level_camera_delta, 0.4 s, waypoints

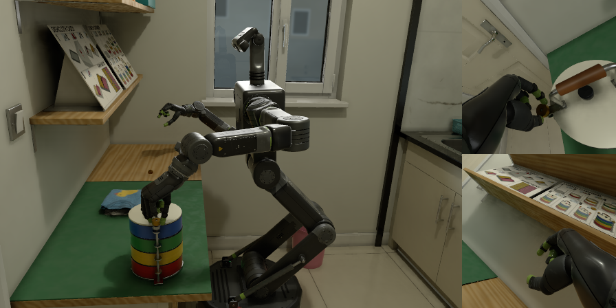R -327 461 1929, -61 57 -54, -43 -82 -38, 26, tips 15 18 124, 15 75 125, 7 43 74, -10 40 66, -22 39 59. L -184 498 949, 0 100 0, 93 0 37, 3, tips 4 -34 125, 27 -61 126, 7 -44 70, -10 -41 62, -22 -40 56. Base. Camera 700, 1 31 95, 100 -3 0

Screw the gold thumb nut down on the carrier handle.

R500500500500500500501t500500500i500500500m500500499r500500500l500500499 L500500500500500500502t493502500i505499500m500500500r500500500l500500500 B500500500
